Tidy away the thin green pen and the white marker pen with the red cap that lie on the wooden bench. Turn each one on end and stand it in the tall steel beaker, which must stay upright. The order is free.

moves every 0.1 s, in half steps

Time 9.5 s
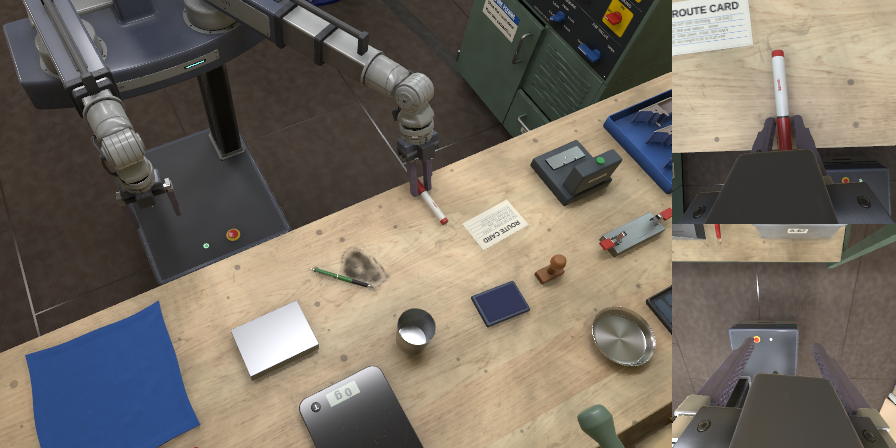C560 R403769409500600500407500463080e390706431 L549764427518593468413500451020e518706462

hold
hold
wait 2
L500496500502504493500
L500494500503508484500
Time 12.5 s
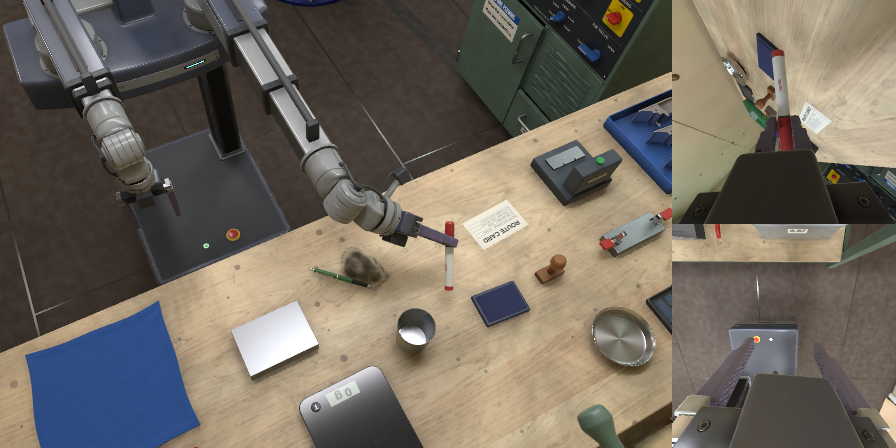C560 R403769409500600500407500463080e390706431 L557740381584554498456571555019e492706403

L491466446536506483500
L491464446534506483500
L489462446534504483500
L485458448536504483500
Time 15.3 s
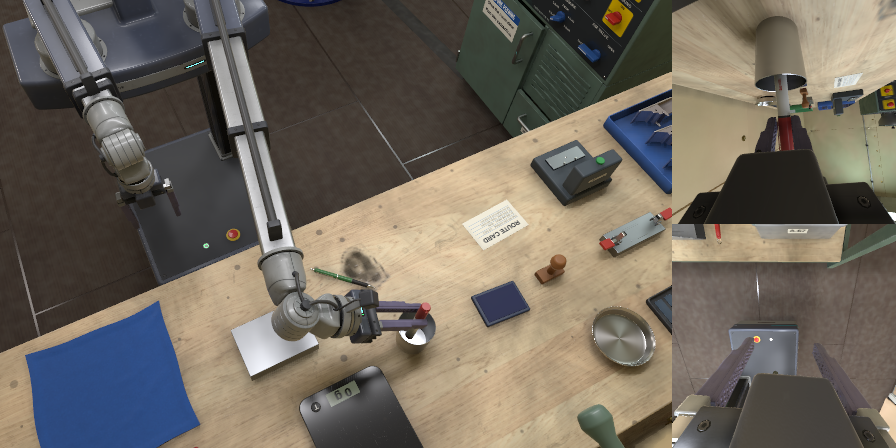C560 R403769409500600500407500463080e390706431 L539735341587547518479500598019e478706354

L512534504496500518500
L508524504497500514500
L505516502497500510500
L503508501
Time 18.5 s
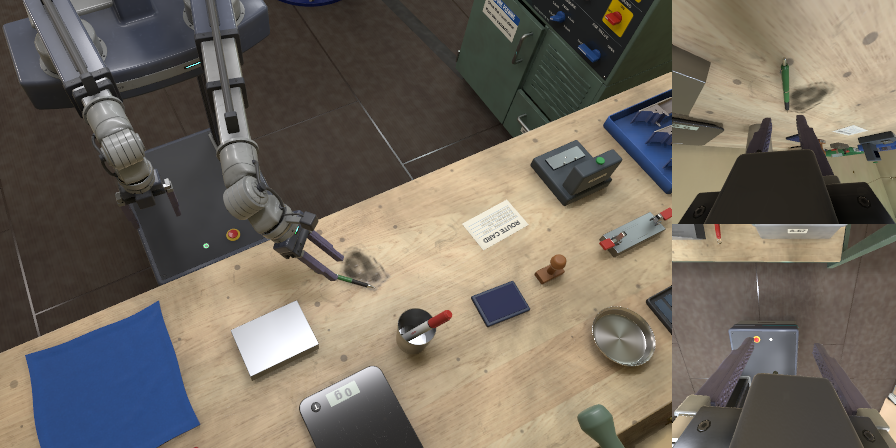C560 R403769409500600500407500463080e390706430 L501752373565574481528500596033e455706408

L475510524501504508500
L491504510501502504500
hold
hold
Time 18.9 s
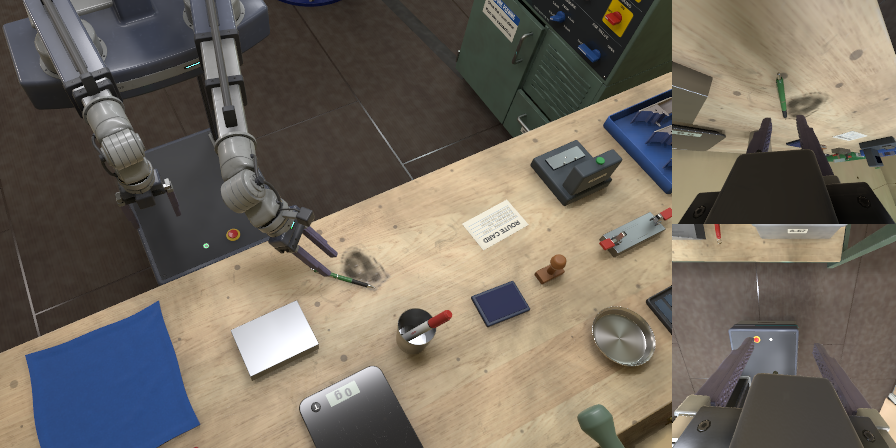C560 R403769409500600500407500463080e390706430 L498753375563575480530500595033e454706412

hold
L496510501503500508500
L492522503504500518500
L491534503508500527500
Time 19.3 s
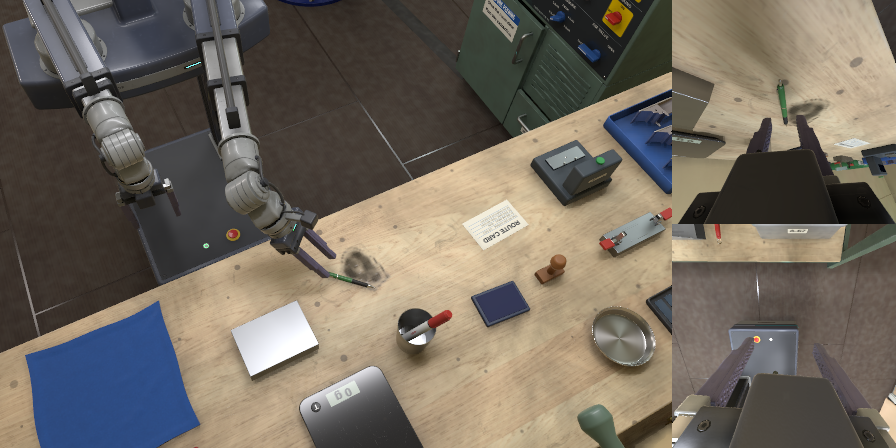C560 R403769409500600500407500463080e390706430 L497756375557580482530500595033e455706411

L489540504510500533500
L491538503510500533500
L492530503509500531500
L495522504509500524500
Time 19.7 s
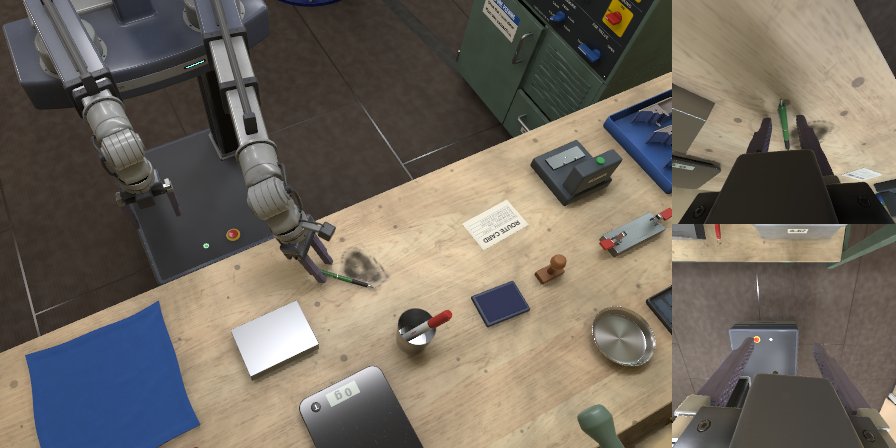C560 R403769409500600500407500463080e390706430 L496763376538591488530500595033e463706408

L496514501507500519500
L498506501
hold
hold
L501498502500500500467
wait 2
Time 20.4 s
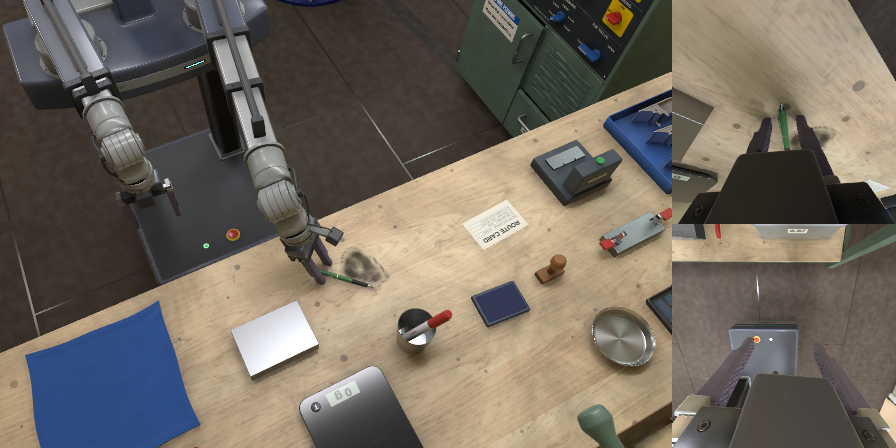C560 R403769409500600500407500463080e390706430 L496765376533594490530500595033e467706406

hold
hold
hold
hold
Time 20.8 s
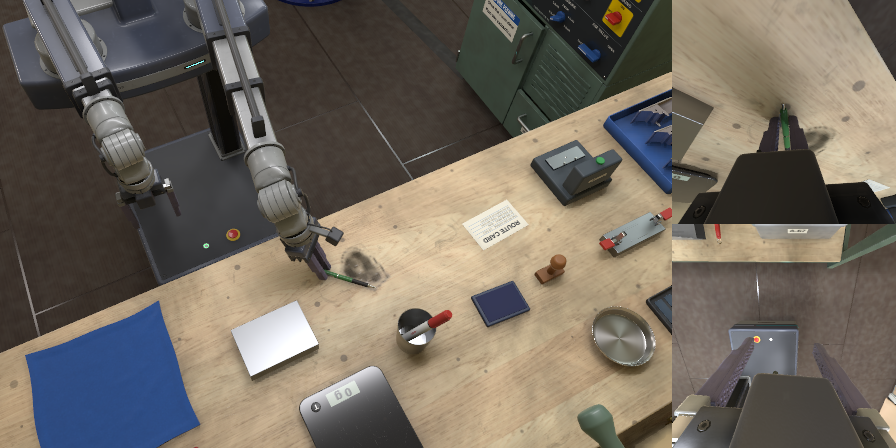C560 R403769409500600500407500463080e390706430 L496765376533594490530500595012e467706406

hold
hold
hold
L500498500492500503500
L500498500483502506500
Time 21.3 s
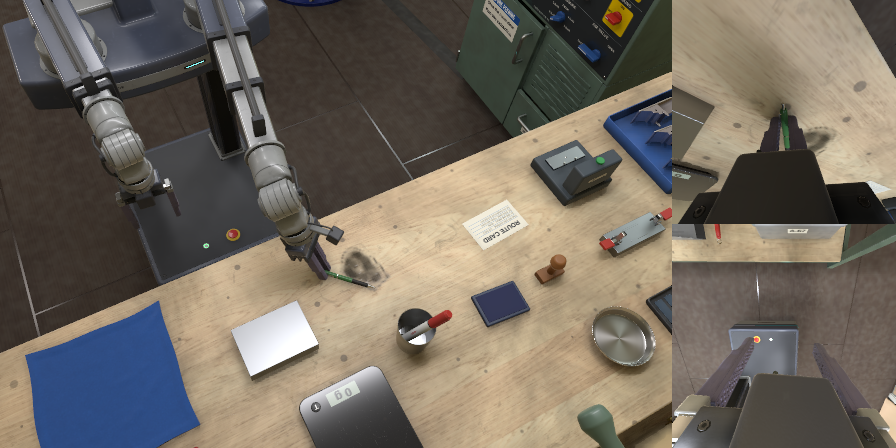C560 R403769409500600500407500463080e390706430 L496765376532594487530503595011e468706407

L498494501472502510500
L498490501467502514500
L500486500465502515500
L499480498464504517500
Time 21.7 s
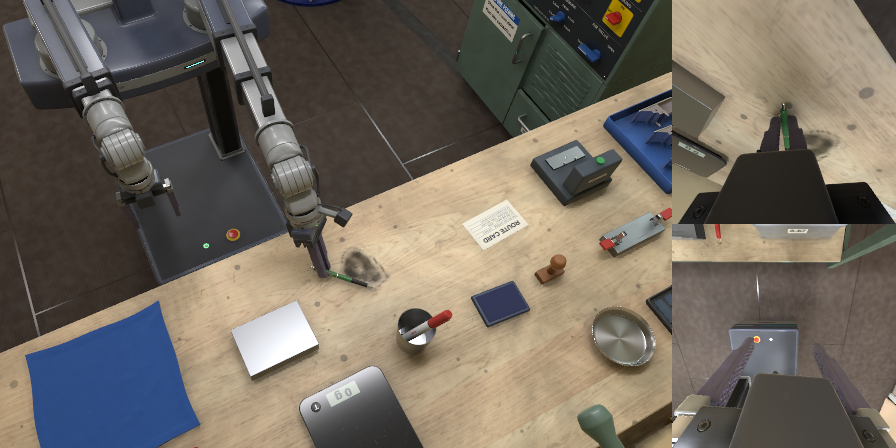C560 R403769409500600500407500463080e390706430 L495763376523591465530527591011e471706419

L501476496464504519500
L502472495464502519500
L503468490465502521500
L502464487466504523500
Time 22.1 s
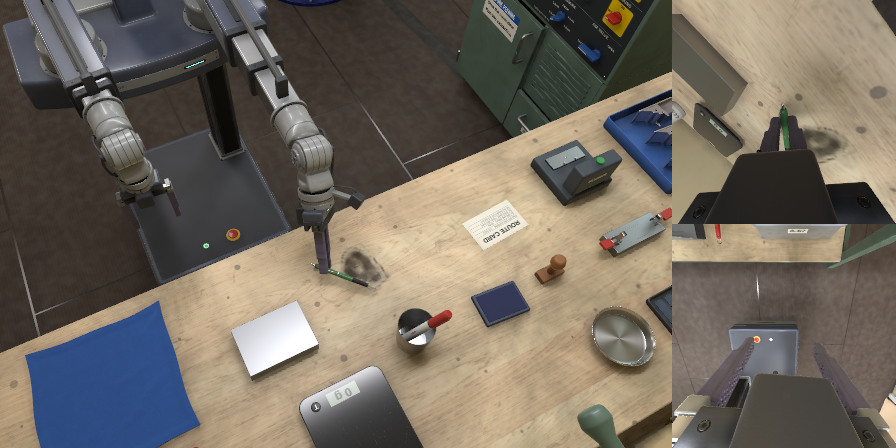C560 R403769409500600500407500463080e390706430 L496758374509582444526552581011e477706430

L503460480468504524500
L506456475468502524500
L508450469468502524500
L509446467469502526500
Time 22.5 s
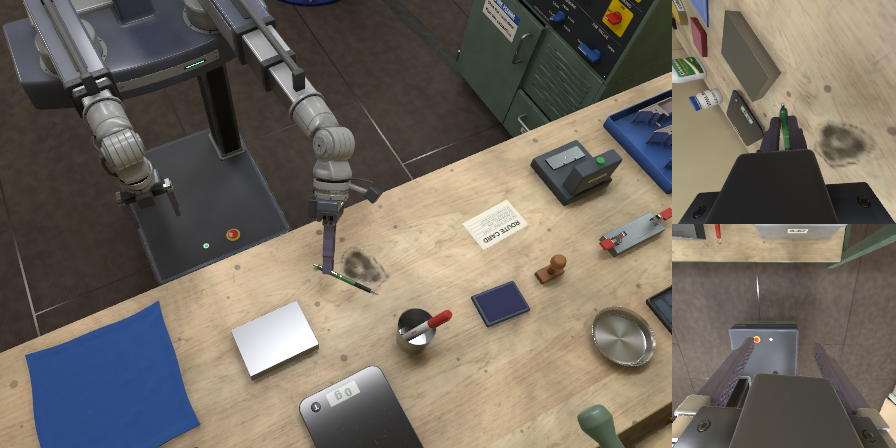C560 R403769409500600500407500463080e390706430 L497749369495569427517572567011e486706435

L510444462470502528500
L512444457472502529500
L513444453475502530500
L518446451478500533500
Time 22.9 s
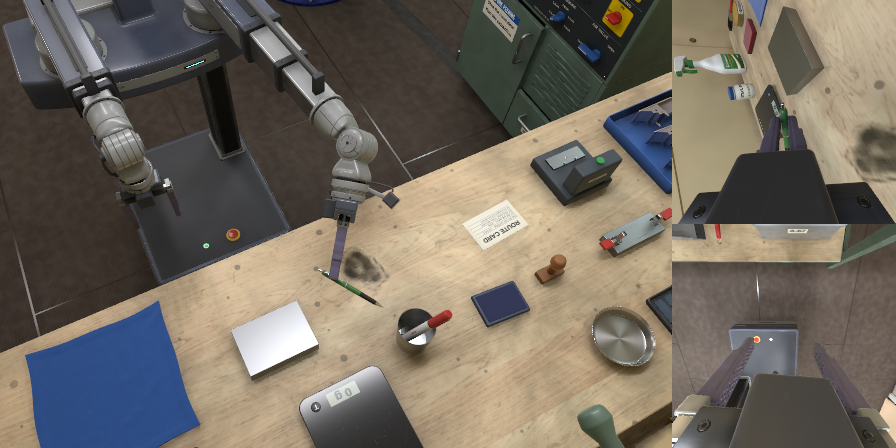C560 R403769409500600500407500463080e390706430 L500738360482552416501585552011e495706434

L526448448481500537500
L535452449486502537500
L544458452490504538500
L550462456495504538500
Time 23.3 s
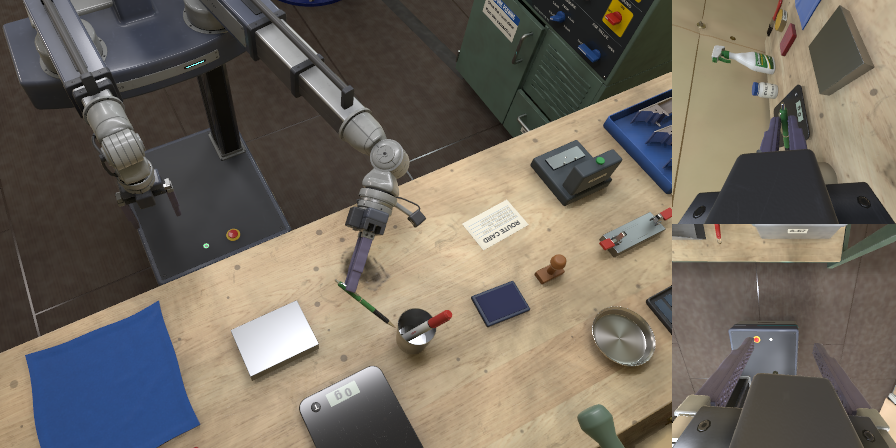C560 R403769409500600500407500463080e390706430 L507730350469538413479587545011e509706426

L553468464499504539500
L552470468502504540500
L553472475504504541500
L550474480506504540500
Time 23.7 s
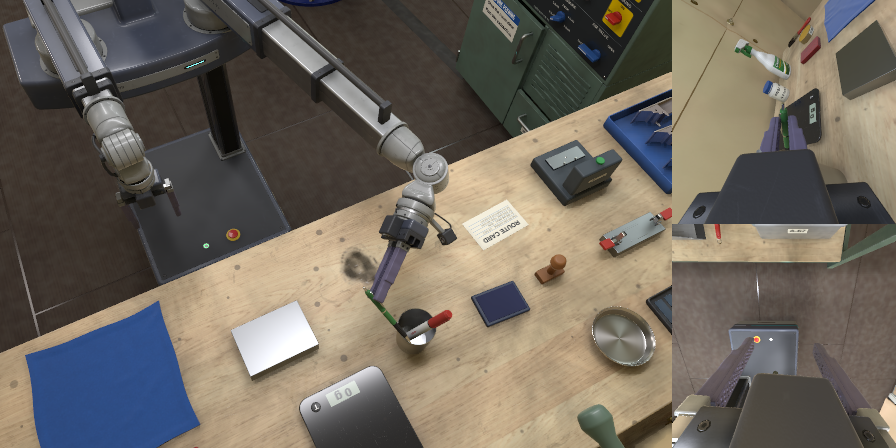C560 R403769409500600500407500463080e390706430 L518724344458529414457577547011e526706417

L545476484507506538500
L540476488509508537500
L535478492511508536500
L535478496513508536500
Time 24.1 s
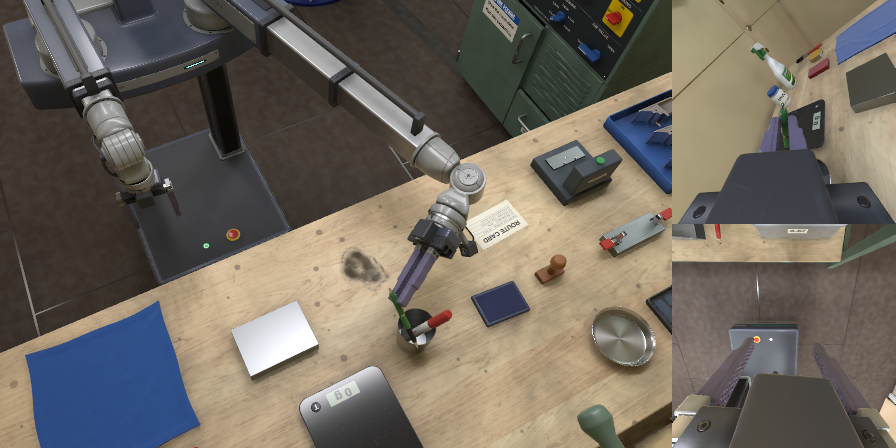C560 R403769409500600500407500463080e390706430 L527720342447523418441559555011e541706411

L533478499513508536500
L530480502515508535500
L530482506517508534500
L528484513519508534500
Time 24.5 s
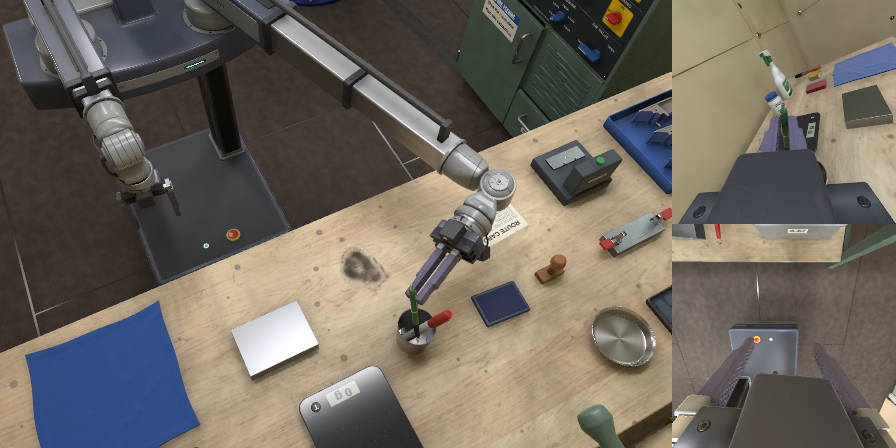C560 R403769409500600500407500463080e390706430 L533717342437517424433537564011e553706408

L530488519522510532500
L530490523523510530500
L533492526523508528500
L531494527521508524500
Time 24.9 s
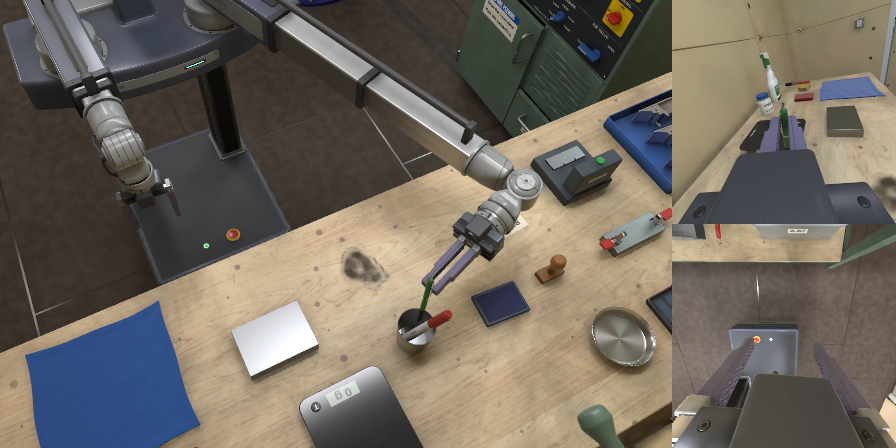C560 R403769409500600500407500463080e390706430 L540716347430515430431512572011e564706407

L527494522518506519500
L521496518514504514500
L512496510507502508500
L504496505503502503500
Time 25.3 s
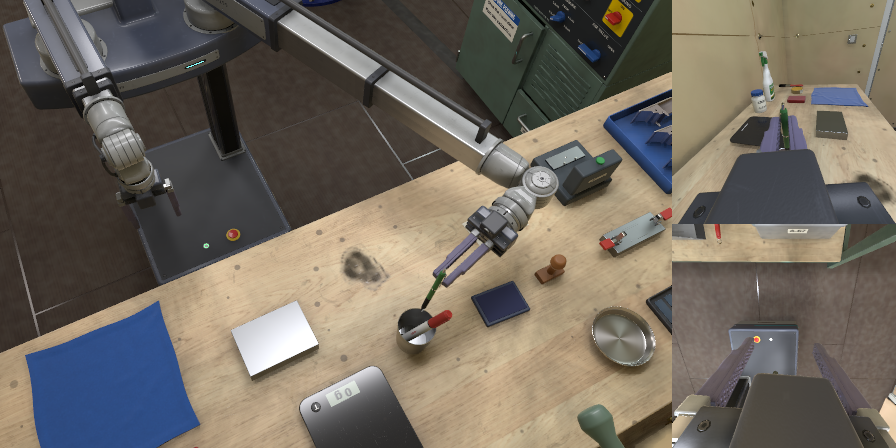C560 R403769409500600500407500463080e390706430 L544715350427514434433500574011e570706408

L498498501
hold
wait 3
L496496499
hold
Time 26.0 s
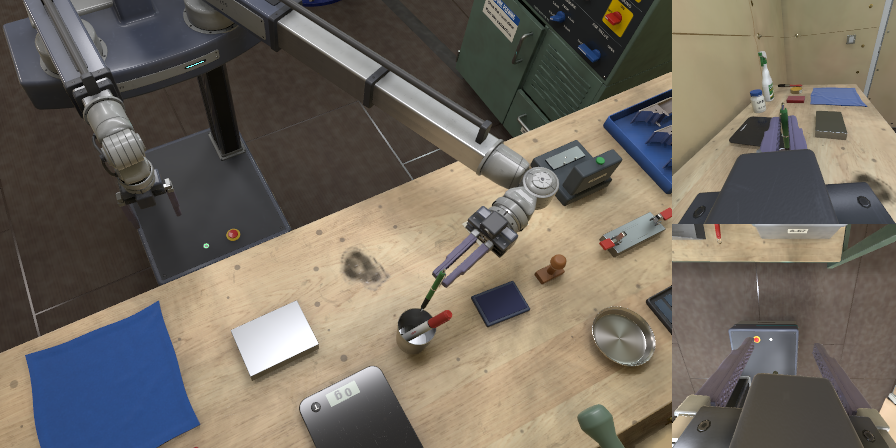C560 R403769409500600500407500463080e390706430 L543715350426514434433500574011e571706408

hold
hold
L494498496500492500500
L491498488500484500500
L487500481502478499500
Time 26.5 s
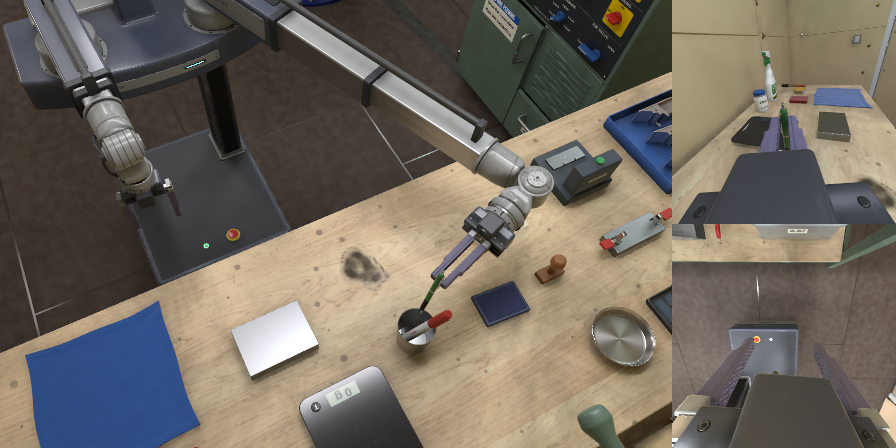C560 R403769409500600500407500463080e390706430 L542715349430514430430500571011e567706409

L489506481503476497500
L487524481510482492500
L484540485514490486500
L482552485520496484500
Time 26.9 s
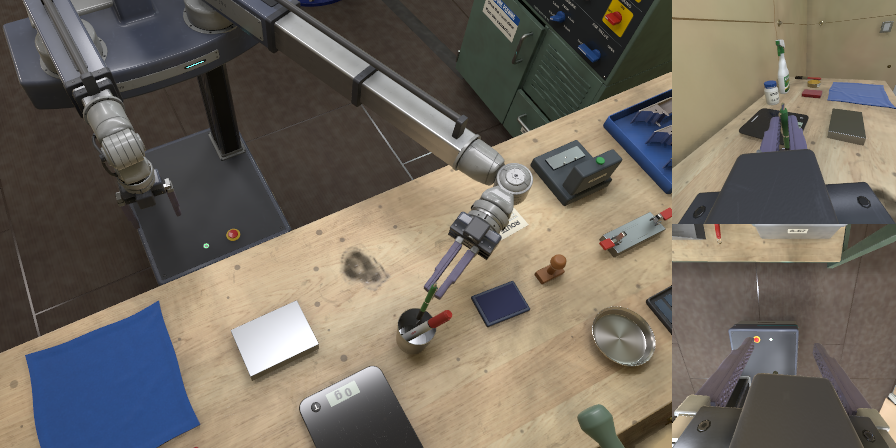C560 R403769409500600500407500463080e390706430 L540720345440522423421500562011e559706410

L481554488522498484500
L481554490522500484500
L481552490521500482500
L483546489520500484500
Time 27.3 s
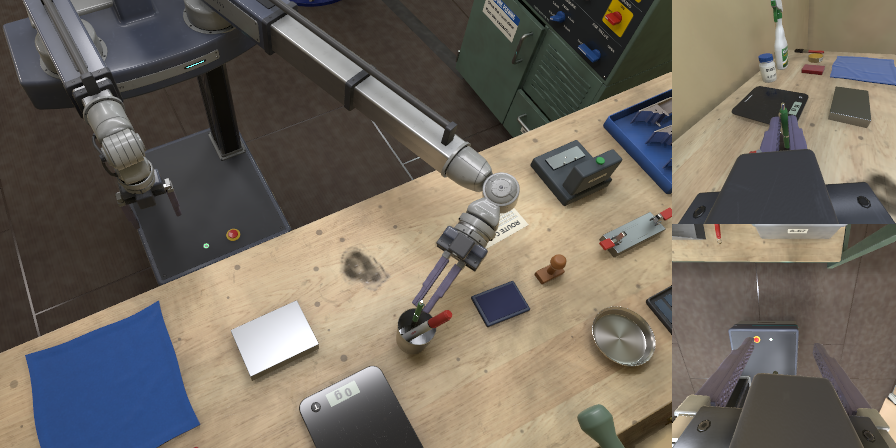C560 R403769409500600500407500463080e390706430 L536731342443539427421500561011e554706405

L484540491517500488500
L489528493513500489500
L492520496508500493500
L496510499505500496500
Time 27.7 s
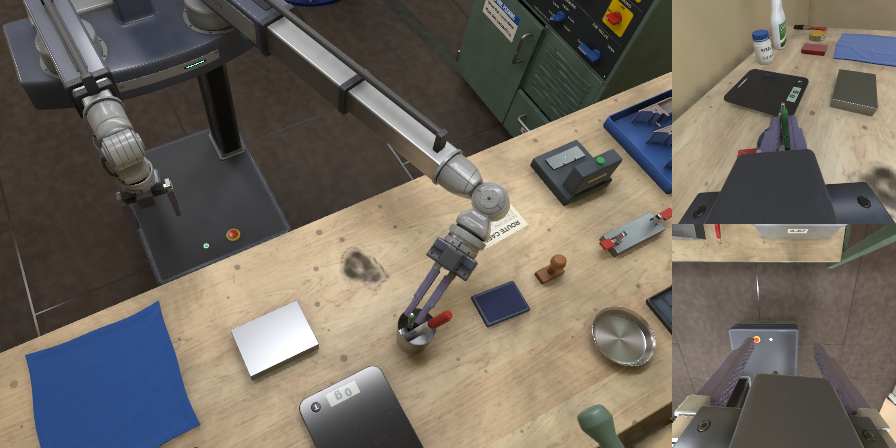C560 R403769409500600500407500463080e390706430 L534737341447550432421500561011e550706402

hold
hold
L498498501500500500514
L498498501500500500511
hold
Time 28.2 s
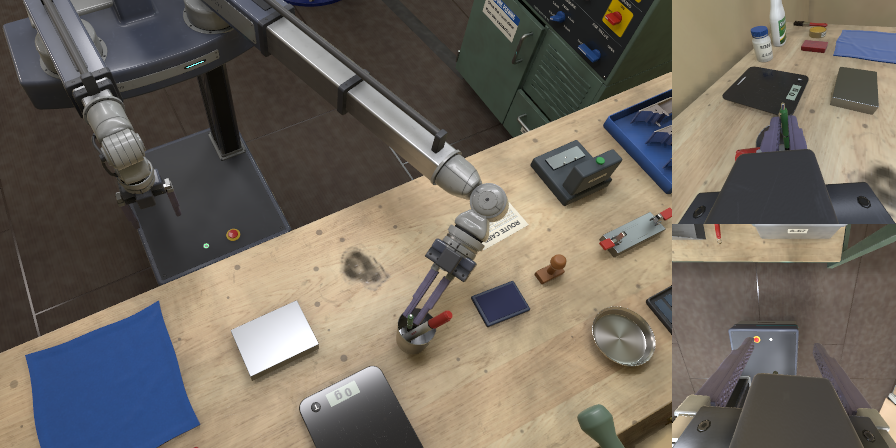C560 R403769409500600500407500463080e390706430 L534738341447551432421500561011e550706402

hold
hold
hold
L501496502
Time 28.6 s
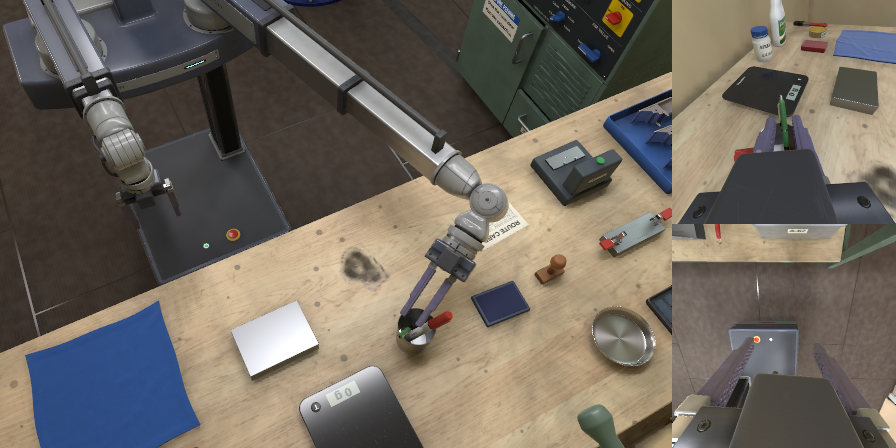C560 R403769409500600500407500463080e390706430 L534738341447551432421500561022e550706401

L505484509495500504500
L513470519488500509500
L522454530481500513500
L529442539478500516540
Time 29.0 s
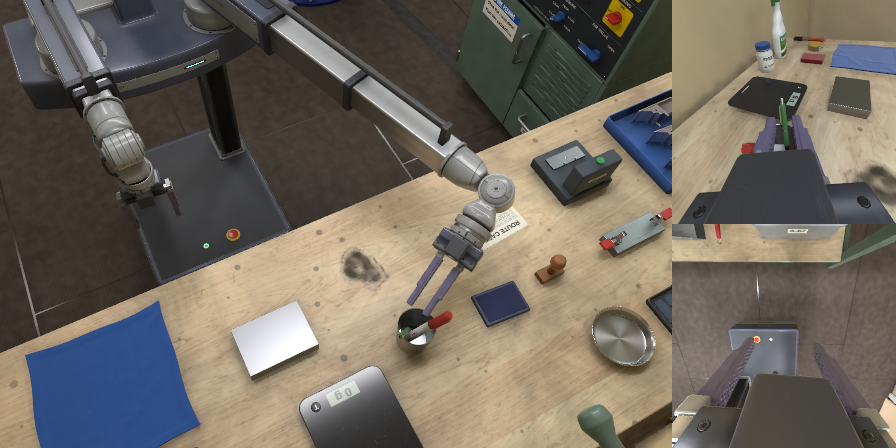C560 R403769409500600500407500463080e390706430 L537732345444541428421500561022e553706406

L539438550476500517540
L541440555478502516540
L544448557482502515540
L540458553485500512540
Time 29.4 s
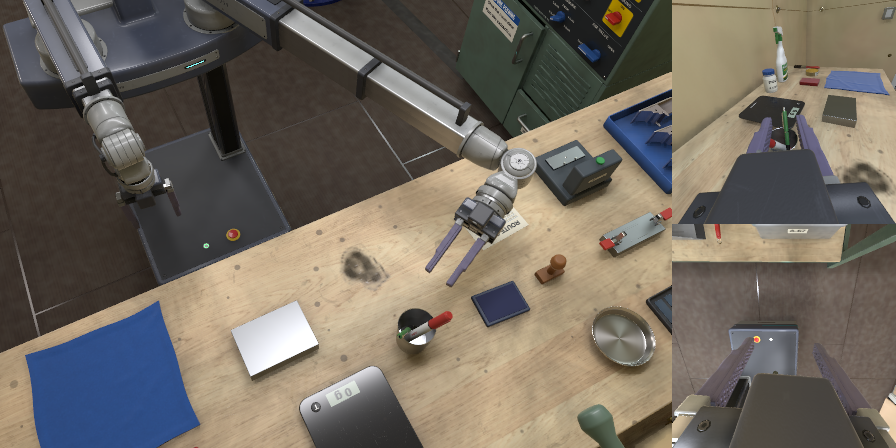C560 R403769409500600500407500463080e390706430 L546722356440524424421500562037e563706418

L533470545490500508540
L526478535493500505539
L513486519
hold
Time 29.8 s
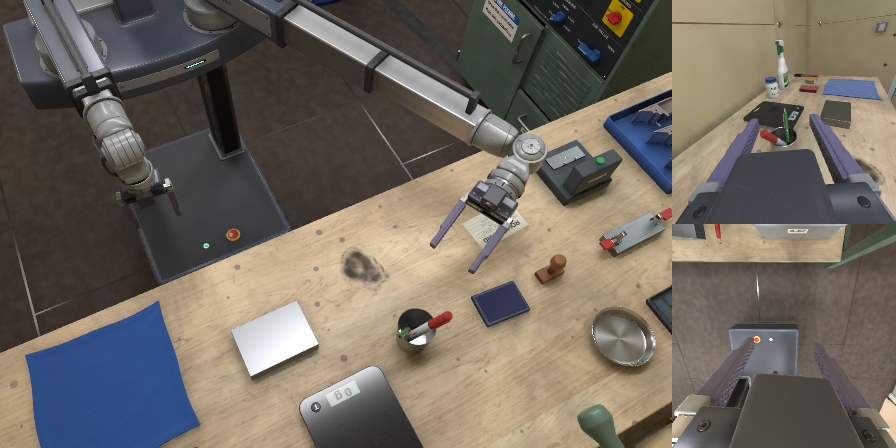C560 R403769409500600500407500463080e390706430 L550718362440519423421500561073e568706425

L497496499500500500500
hold
hold
hold
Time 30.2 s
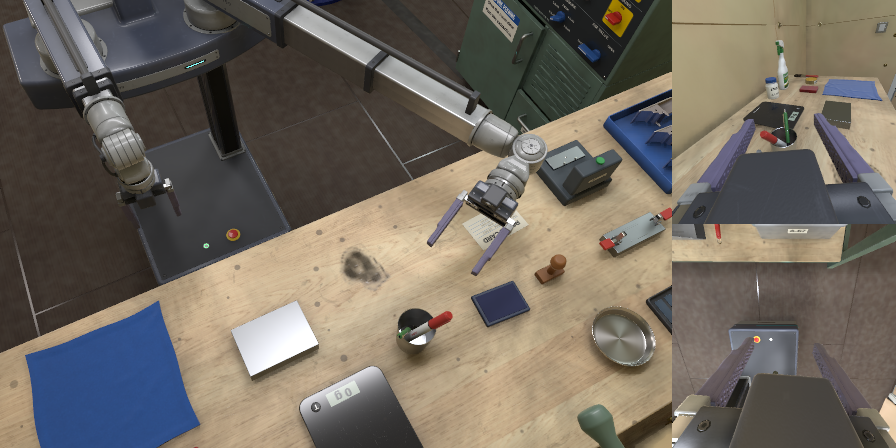C560 R403769409500600500407500463080e390706430 L550718361440519422421500561080e568706425

L498498501
hold
hold
hold
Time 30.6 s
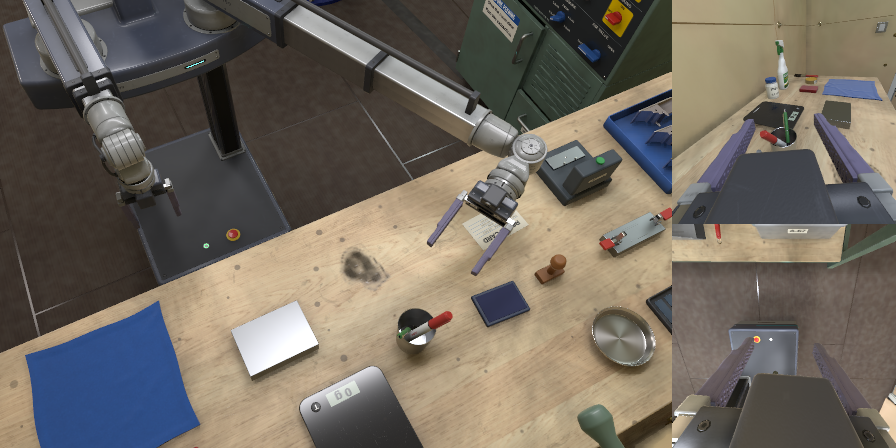C560 R403769409500600500407500463080e390706430 L550718362440519423421500561080e568706425

done
